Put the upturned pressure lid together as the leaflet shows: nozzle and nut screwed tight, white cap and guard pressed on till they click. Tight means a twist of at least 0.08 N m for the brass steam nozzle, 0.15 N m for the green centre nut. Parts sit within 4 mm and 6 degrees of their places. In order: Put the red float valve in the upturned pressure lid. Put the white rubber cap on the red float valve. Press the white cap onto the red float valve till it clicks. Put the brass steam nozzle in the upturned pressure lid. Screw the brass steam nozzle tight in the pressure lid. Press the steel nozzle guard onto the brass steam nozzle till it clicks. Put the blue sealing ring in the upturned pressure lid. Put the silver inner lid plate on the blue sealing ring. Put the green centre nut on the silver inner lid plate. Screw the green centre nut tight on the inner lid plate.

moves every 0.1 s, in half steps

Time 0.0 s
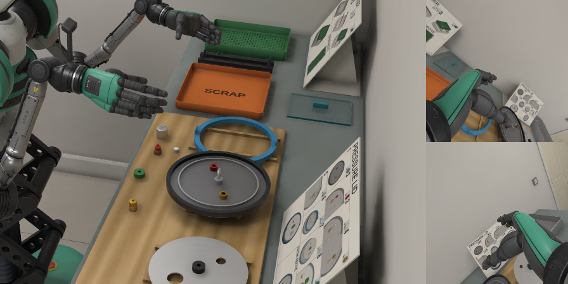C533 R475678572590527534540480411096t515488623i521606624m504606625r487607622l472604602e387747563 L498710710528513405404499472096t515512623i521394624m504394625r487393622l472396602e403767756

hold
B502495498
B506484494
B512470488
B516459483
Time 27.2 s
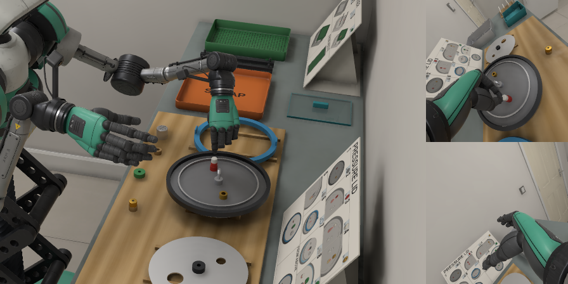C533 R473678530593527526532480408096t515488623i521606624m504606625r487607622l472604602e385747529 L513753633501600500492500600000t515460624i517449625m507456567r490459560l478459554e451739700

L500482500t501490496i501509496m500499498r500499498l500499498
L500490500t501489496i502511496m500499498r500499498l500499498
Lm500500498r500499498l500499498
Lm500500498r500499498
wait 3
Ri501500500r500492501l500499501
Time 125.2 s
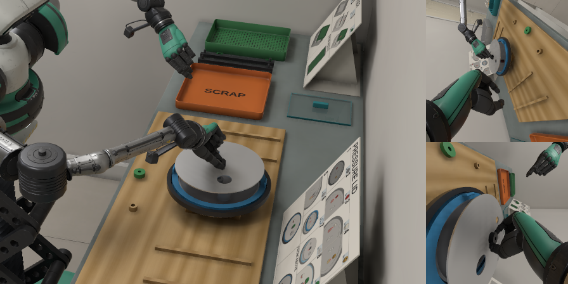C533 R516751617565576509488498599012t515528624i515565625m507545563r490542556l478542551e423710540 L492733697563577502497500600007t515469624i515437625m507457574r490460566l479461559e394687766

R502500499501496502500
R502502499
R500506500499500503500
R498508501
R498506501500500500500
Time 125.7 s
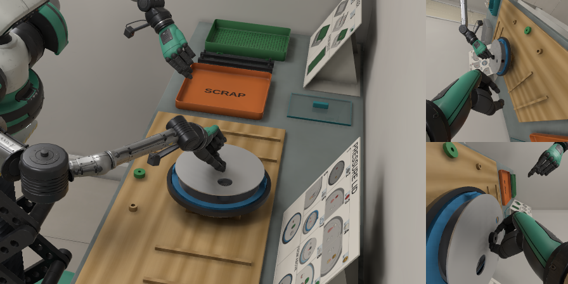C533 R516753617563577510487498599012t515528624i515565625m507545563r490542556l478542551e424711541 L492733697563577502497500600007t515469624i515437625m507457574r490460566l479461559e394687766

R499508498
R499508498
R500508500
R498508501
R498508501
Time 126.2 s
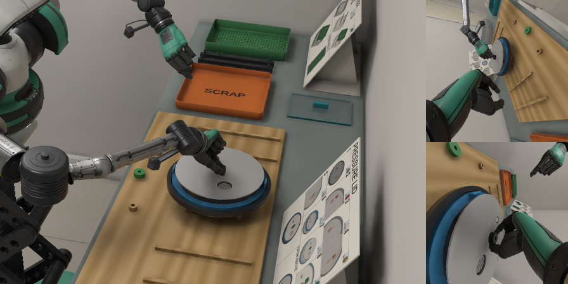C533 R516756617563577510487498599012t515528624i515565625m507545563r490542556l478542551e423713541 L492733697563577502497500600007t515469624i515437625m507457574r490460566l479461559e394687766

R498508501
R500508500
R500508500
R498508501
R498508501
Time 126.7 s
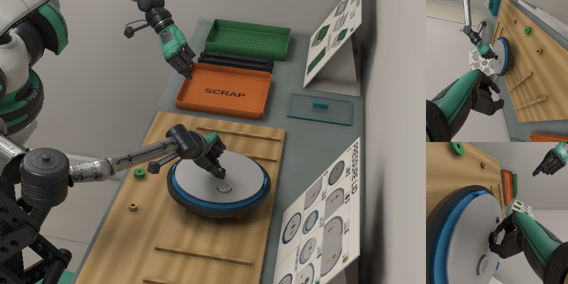C533 R516759617563577510487498599012t515528624i515565625m507545563r490542556l478542551e423714541 L492733697563577502497500600007t515469624i515437625m507457574r490460566l479461559e394687766

R498508501
R500508500
R500506500
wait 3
Lt500501501i500498501m500500501
Lt500510502i500487502m499499511
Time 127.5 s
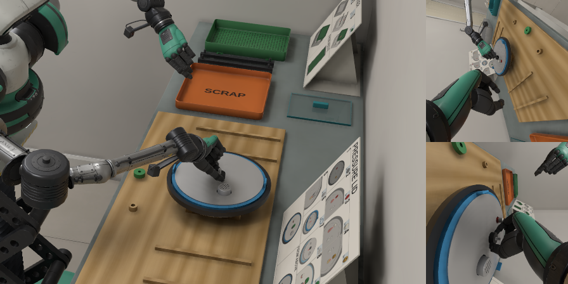C533 R516761617563577510487498599012t515528624i515565625m507545563r490542556l478542551e423715541 L492733697563577502497500600008t515470624i515437626m507457574r490460566l479461559e394687766

Lt500525502i503473502m498488532
Lt500535499i506467499m497459546
Lt500532497i507475498m500441536
Li506484497m502457515
Lm503476501
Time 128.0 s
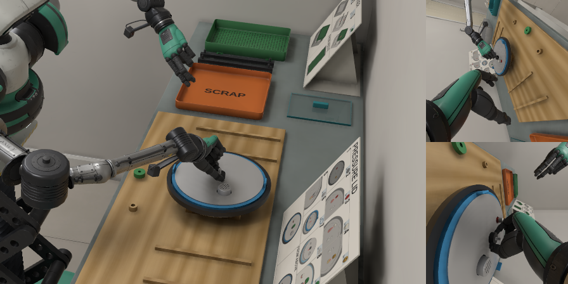C533 R516761617563577510487498599012t515528624i515565625m507545563r490542556l478542551e423715541 L492733697563577502497500600095t515510624i523397625m505403626r490460566l479461559e394687766

Li501497499m501491499
hold
hold
hold
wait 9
Rt501511497i502489497 L497512476495490506500t500491501i500505500m500505500
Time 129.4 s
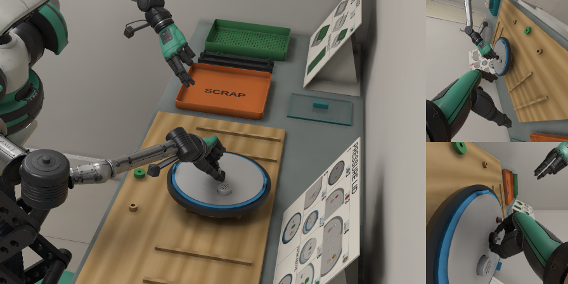C533 R516761617563577510487498599012t515528624i515565625m507545563r490542556l478542551e423715541 L492733697563578502496500600096t515512623i524396625m506394625r490460566l479461559e394687766

Rt500502500i500498500 L496524453493480511500t500485501i500511500m500511500
Rt500499500i500501500 L499524450493478513500t500485501i500510500m500513500
R499498498t500499500i500501500 L503520457493480511500t500487500i500507499m500513500e546552500
Rt500498500i500502500 L506518465491480511500t500486500i500508499m500512500e547608504
R500498500t500498500i500502500e497502499 L509516470491478511500t500486500i500511500m500512500e552656492
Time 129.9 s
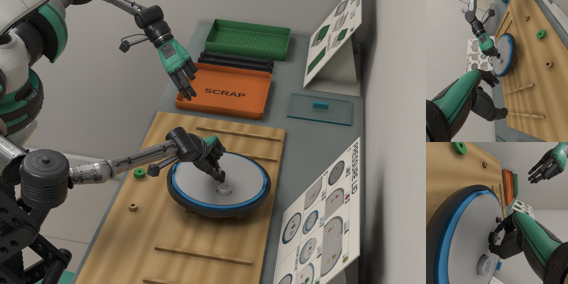C533 R516761617563577510487498599016t515525624i515568626m507545563r490542556l478542551e423715541 L492740685552585508477506597059t515488624i523413625m506414625r490460566l479461559e405700766

Rt500494500i500506500m500499503r500499502l500499502e500496500 L511516467493478511500t500495500i500512500m500512500e553648475
R500496500m500499507r500499504l501498503 L504524440490472516500t500497500i500511500m500506500e568628451
R499496498m500498507r500497505l501498506 L491542406485456526500t500498500i500505500m500505500e585622425
R499486498m499500506r500499506 L478548383480448529500i500504500m500503500e589610403
R499472496m499500504l500500503 L464546379480446529500t500501500i500501500m500501500
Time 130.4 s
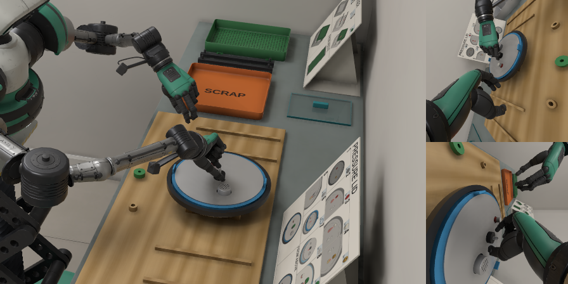C533 R516758617563577510487498599024t515520624i515574626m506543572r490540563l479539557e423714541 L489750663529595510442509581042t515482624i523425625m506425625r490460566l479461559e424736750

R486458483500502500500m500501503r500501503l500500502 L451548385482446531500t501493499i500505499m500503499r500499499l500500499
R471444463500506500500r500500502l500500502 L440546391482450529500t500498500i500501500m500501500r500499500l500500501e547556397
R453442437500512500500m500500501r500500502 L430546407483456526500t500495500i500503500m500503500r500500499l500500499e526544416
R439446419500518500500 L425546429486462521500t500502501i500498501m500500501r500500501l500500501
R430454407500522500500e411468432 L424544459490472516500t500502500
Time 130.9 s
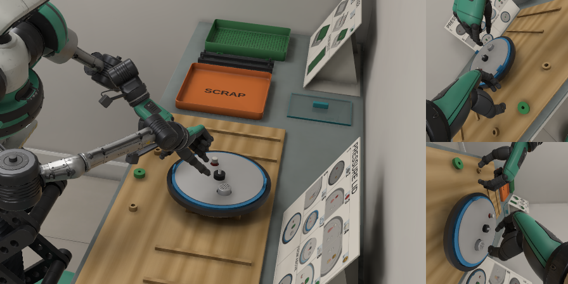C533 R505744602565576503498497600024t515520624i515574626m506543574r490540566l479540559e412707529 L471764639502600503413501549037t515479625i523427626m506427625r490460566l479461559e434752726

R429460403500524500500e397472434 L431542488495484510500i500498500m500499500
R429466401500526500500 L449538504497492505500
R427476402498528501500 L471534509
R428476399498526501500 L490522507r500500499
R428478399501526502500 L497512503
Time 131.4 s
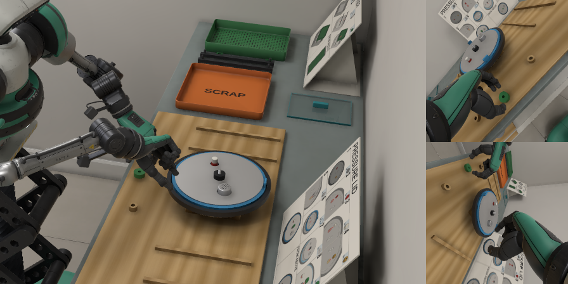C533 R485736574564576488521498598024t515520624i515574626m506543574r490540566l479540559e382704515 L461772640499600501410499544040t515481624i523426625m506426625r490460566l479461560e428757728

R432482404501524502500
R436484411498520501500
R444486423499516503500
R454486435501512502500
R465490450501508502500
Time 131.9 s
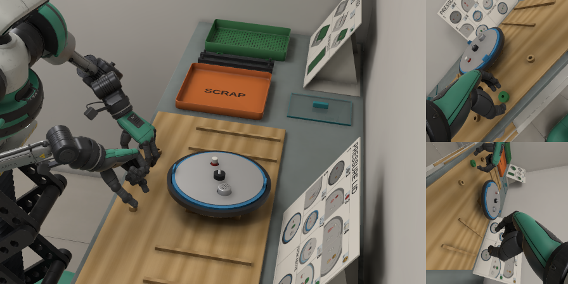C533 R470732552561576478536498593024t515520624i515574626m506543574r490540566l479540559e356705514 L461772640499600501410498544040t515481624i523426625m506426625r490460566l479461560e428757728

R476492464500506500500
R486496477
R494498489
hold
hold
L500502500
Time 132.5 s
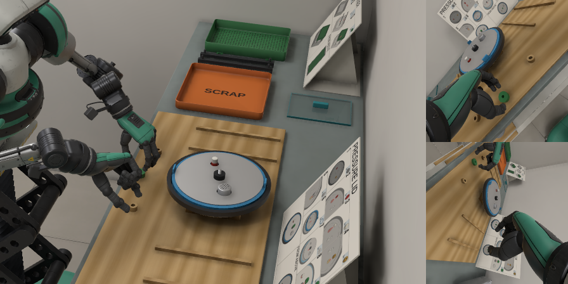C533 R467731548561576477538498592024t515520624i515574626m506543574r490540566l479540559e351705515 L461772640499600501410498544040t515481624i523426625m506426625r490460566l479461560e428757728

L500514500
L503526501499500498500
L503528501
L503524501
L502518499
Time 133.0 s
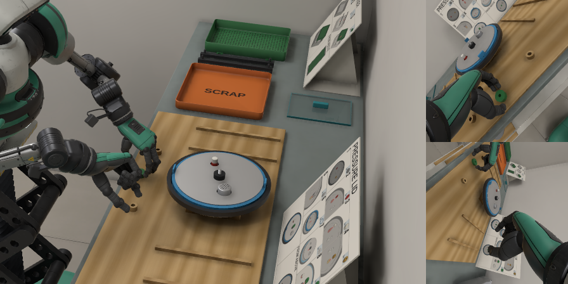C533 R467731548561576476538498592024t515520624i515574626m506543574r490540566l479540559e351705515 L462778640499600501410499544040t515481624i523426625m506426625r490460566l479461560e425758730

L500512500498498501500
L500506500
hold
hold
hold
Lt500495500i500505500m500505500
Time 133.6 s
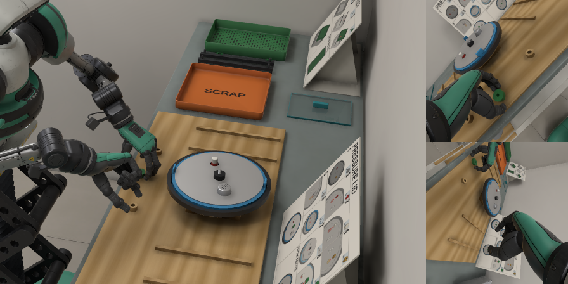C533 R467731548561576477538498592024t515520624i515574626m506543574r490540566l479540559e351705515 L462780640499600500410499543039t515480624i523426625m506426625r490460566l479461560e424758730

hold
Li500505500m500505500
Lt500497500i500505500m500505500
Lt500497500i500505500m500505500
Lt500496500i500505500m500505500
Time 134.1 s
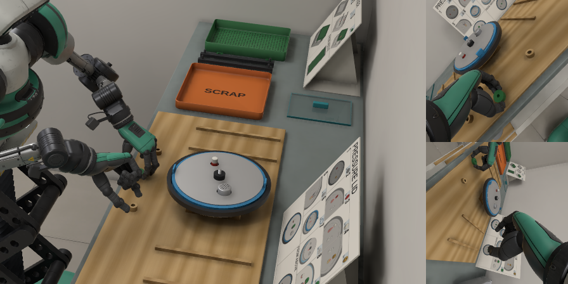C533 R467731548561576477538498592024t515520624i515574626m506543574r490540566l479540559e351705515 L462780640499600500410499543026t515475624i524434626m506434625r490460566l479461560e424758730

Lt500497499i500502499m500501499
Lt501488497i499505498m500504498r500500498l500500498
Lt501480494i499509497m500508496r500500497l501500497
Lt502478493i499511497m500510496r500500497
Li498512497m500510496r500500497l501499497
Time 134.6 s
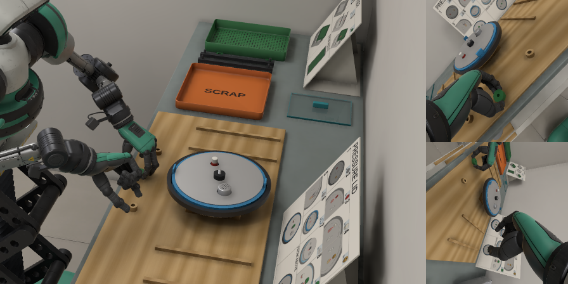C533 R467731548561576477538498592024t515520624i515574626m506543574r490540566l479540559e351705515 L462780640499600500410499543023t515473624i524435625m506435625r490460563l479461557e424758730

Lr500500497
Lr500500497l500500498
L501492497r500500497l500500498
L508476493
L521458487500496500500r500499497l500499498
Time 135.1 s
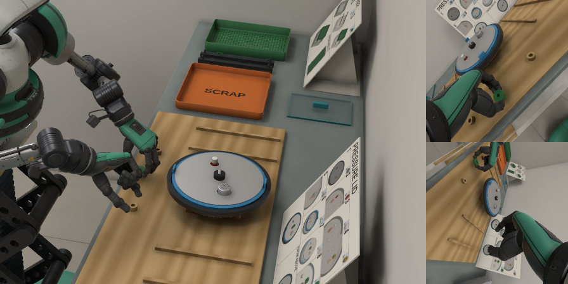C533 R467731548561576476538498592024t515520624i515574626m506543574r490540566l479540559e351705515 L463776639499600500410499543023t515473624i523434626m507435625r490460559l479460554e426758729

L534446476500490500500
L538434475500476500500
L534424481500460500500i499512496r499499499l500499498e553484422
L524426490500454500500
L513440496500458500500e559448460
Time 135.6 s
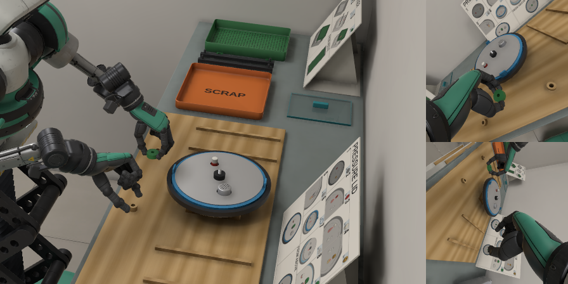C533 R467731548561576476538498592024t515520624i515574626m506543574r490540566l479540559e351705515 L472758634499600499401499514023t515473624i524435625m507435625r490458556l478458551e438755711

L510452499500462500500r500498499e582390506
L522458497502460499500e586352515
L537462492502452499500e571350492
L550472484500448500500e549376470
L557482476498448501500e531406452
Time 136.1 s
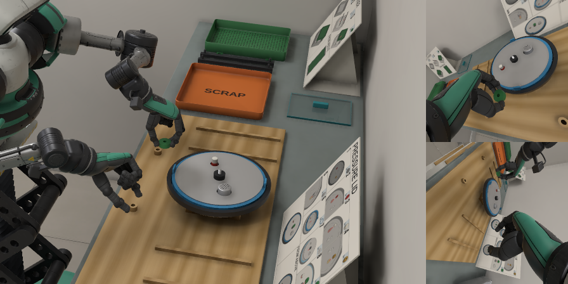C533 R467731548561576476538498592024t515520624i515574626m506543574r490540566l479540559e351705515 L481750632500600500404500471023t515473624i524435625m507435625r490457556l478458551e457722708

L562490472498448501500e519428441
L563496474500448500500e511442436
L563498474500448500500e505454429
L566498471500448500500e499464423
L570500469500450500500e493468412
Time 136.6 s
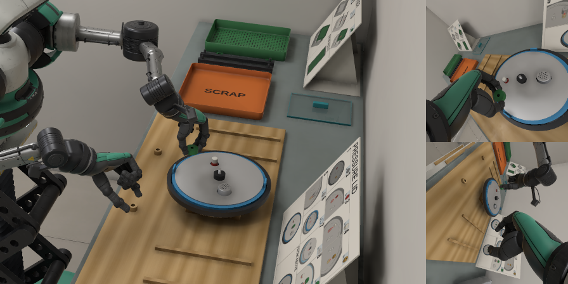C533 R467731548561576476538498592024t515520624i515574626m506543574r490540566l479540559e351705515 L499749624499600500430500428023t515473624i524435625m507436625r490457556l478458551e459707690

L572502469499452498500e484468404
L566504471499458498500e476472398
L557508476499468498500e469488403
L543512482499478498500
L522516491499490498500
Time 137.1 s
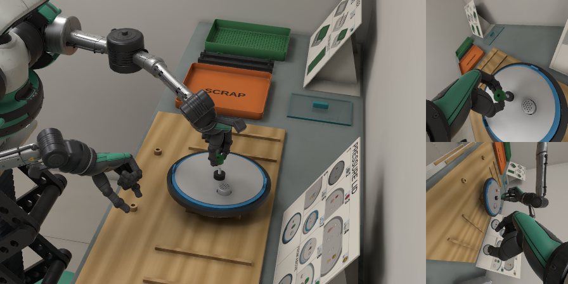C533 R467731548561576476538498592024t515520624i515574626m506543574r490540566l479540559e351705515 L515750618500600500457500410023t515473624i524435625m507436625r490457556l478458551e452702664

L510518497
L504514499500500500500
hold
L499502498t503479494i498512496m499509497
hold
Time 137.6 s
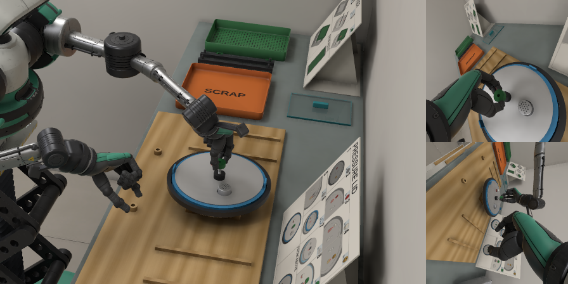C533 R467731548561576477538498592024t515520624i515574626m506543574r490540566l479540559e351705515 L516753618500600500457500410023t516473624i524435625m506436625r490457556l478458551e451703661

hold
hold
L501500502
L502500506
L504502507
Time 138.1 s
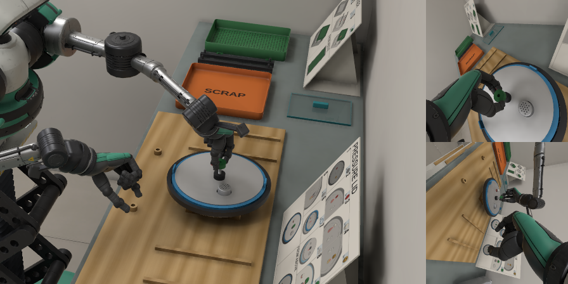C533 R467731548561576477538498592024t515520624i515574626m506543574r490540566l479540559e351705515 L516753618500600500457500410023t516473624i524435625m506436625r490457556l478458551e451703661

L504506505
L501508502
L501508502
L500510500
L500510500
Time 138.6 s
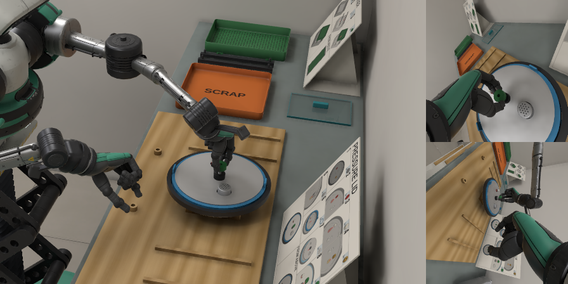C533 R467731548561576477538498592024t515520624i515574626m506543574r490540566l479540559e351705515 L516755619500600500457500410023t516473624i524435625m506436625r490457556l478458551e451705661

L500508500
L500508500
L500508500
L500506500
L500500500
hold
